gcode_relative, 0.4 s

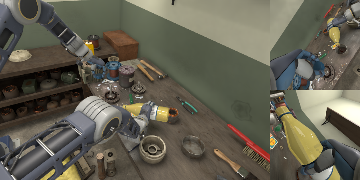R 874 223 109, 67 31 -67, 45 55 70, 68, tips 14 -2 105, 17 79 105, 3 79 105, -11 80 102. L 691 460 251, 0 0 -100, -98 17 0, 26, tips 13 -18 104, 20 -56 105, 5 -57 105, -8 -36 47. Camera 447 -304 768, 42 67 -61, 87 -49 6

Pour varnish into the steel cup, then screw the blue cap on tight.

T1 G91 G1 X-0.7 Y-0.7 Z0.7 A-0.5 B-0.3 C0.0 S53.2
T2 G91 G1 X0.0 Y0.0 Z0.0 A0.0 B0.0 C0.0 S11.1
